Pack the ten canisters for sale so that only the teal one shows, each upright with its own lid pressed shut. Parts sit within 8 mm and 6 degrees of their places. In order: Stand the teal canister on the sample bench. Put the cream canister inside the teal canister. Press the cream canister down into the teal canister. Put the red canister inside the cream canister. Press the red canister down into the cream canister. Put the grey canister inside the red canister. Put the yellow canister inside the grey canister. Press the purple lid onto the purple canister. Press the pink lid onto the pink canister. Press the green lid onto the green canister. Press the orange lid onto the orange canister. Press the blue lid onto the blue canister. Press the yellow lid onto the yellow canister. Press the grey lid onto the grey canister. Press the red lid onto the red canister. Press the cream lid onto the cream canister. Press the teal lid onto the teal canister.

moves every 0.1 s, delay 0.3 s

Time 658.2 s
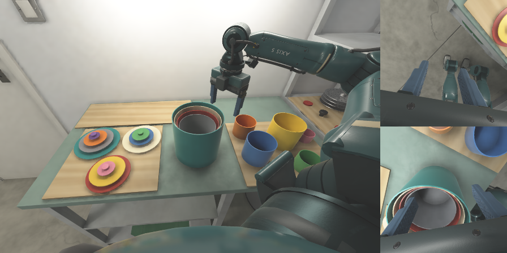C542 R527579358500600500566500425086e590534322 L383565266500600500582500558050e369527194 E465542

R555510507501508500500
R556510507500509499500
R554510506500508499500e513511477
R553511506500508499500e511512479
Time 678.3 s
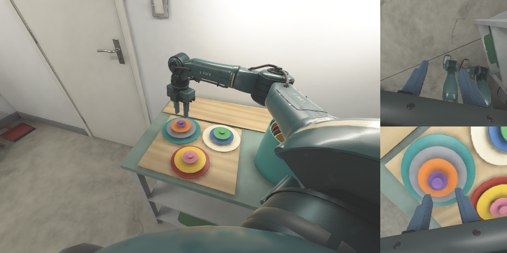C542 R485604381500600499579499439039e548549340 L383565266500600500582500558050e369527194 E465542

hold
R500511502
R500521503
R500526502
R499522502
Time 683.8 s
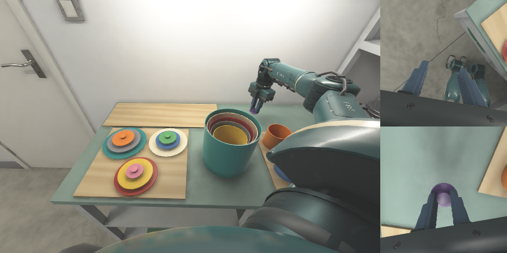C542 R575614403500600500541500409022e579549329 L383565266500600500582500558050e369527194 E465542

B493476444
B494481455
B496486466
B498492480
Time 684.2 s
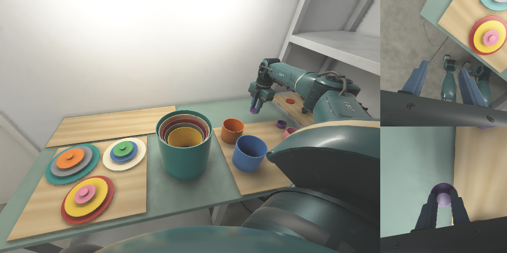C542 R575614403500600500541500409022e579549329 L383565266500600500582500558050e369527194 E465542

hold
hold
hold
hold
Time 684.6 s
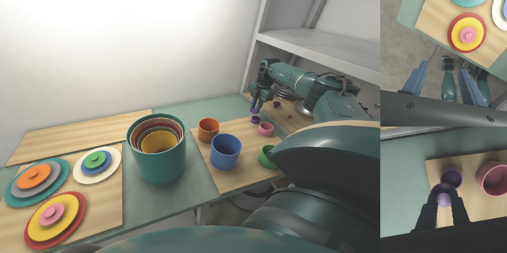C542 R575614403500600500541500409022e579549329 L383565266500600500582500558050e369527194 E465542

hold
R507501495500502500500
R512501491500503500500
R511501493
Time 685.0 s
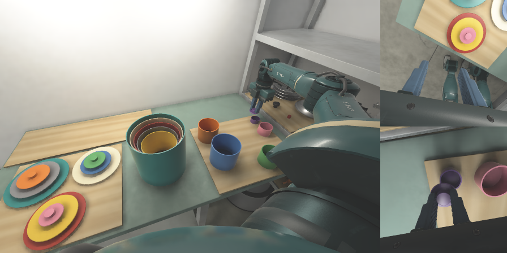C542 R575614403500600500541500409022e579549329 L383565266500600500582500558050e369527194 E465542

hold
R500500500
hold
hold
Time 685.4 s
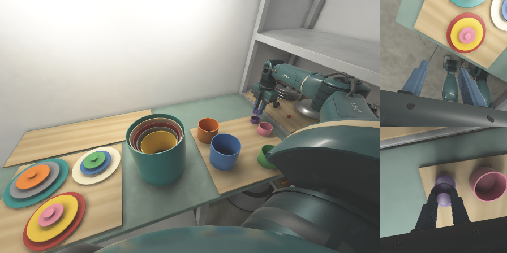C542 R578614401500600500538500408022e583549327 L383565266500600500582500558050e369527194 E465542

hold
R500510500
R500519499
R500520500
R500514500
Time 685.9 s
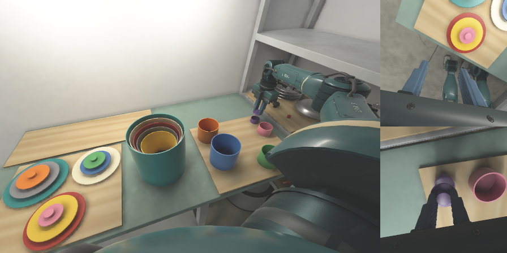C542 R578614401500600500538500408022e583549327 L383565266500600500582500558050e369527194 E465542

R500509500
R500508500
R500508500
R500510500
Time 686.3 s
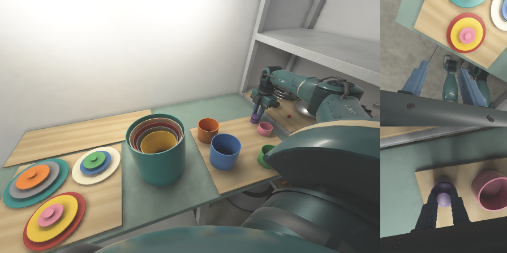C542 R578622401500600500538500408022e581551327 L383565266500600500582500558050e369527194 E465542

R500510500
hold
hold
R500489499
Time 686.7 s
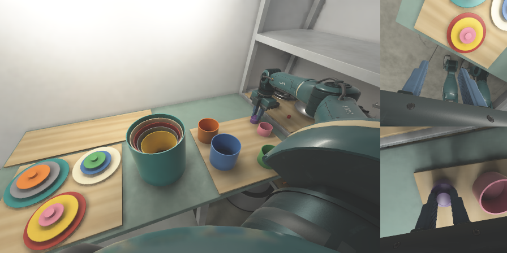C542 R579623401500600500538500407022e581552328 L384565266500600500582500558050e369527195 E465542

R500469497500500500500
R501457490501501500500
R502460480500502500500
R506474471500504500500
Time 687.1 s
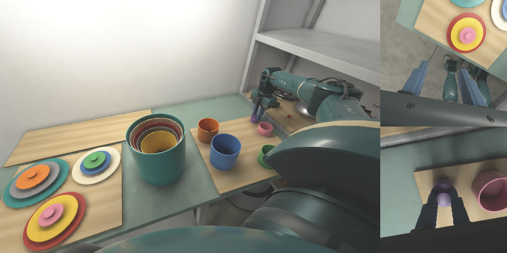C542 R578620400500600500538500408022e582552327 L383565266500600500582500558050e369527194 E465542

R508487465499505501500
R507495464499504501500
R505498469499503501500
R503500481
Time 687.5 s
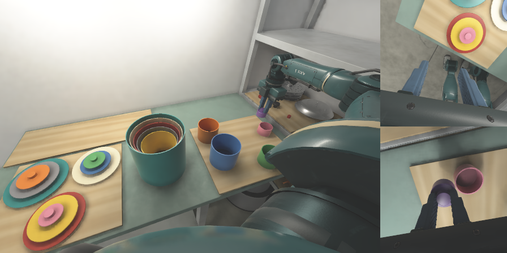C542 R580606391501600501534501406022e593544319 L383565266500600500582500558050e369527194 E465542

R501501493500501500500
R500501499
hold
hold
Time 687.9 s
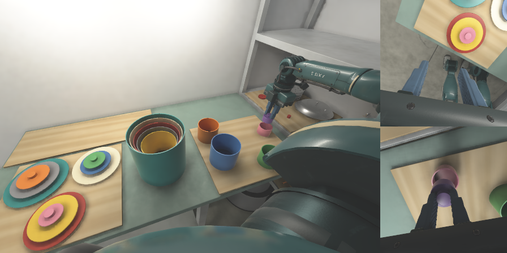C542 R582605381500600500531501405022e602539309 L383565266500600500582500558050e369527194 E465542

R500502500
R503513499
R505526498
R503534499
R501534499
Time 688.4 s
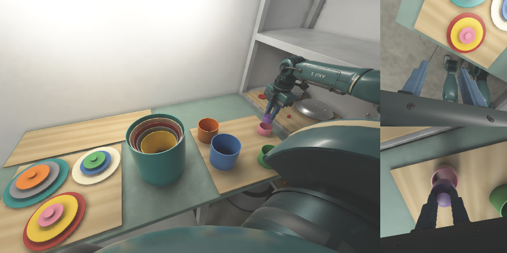C542 R582606381500600501531501405022e602539309 L383565266500600500582500558050e369527194 E465542

R500526500
R501516500
R501507500
R500501500500500500515
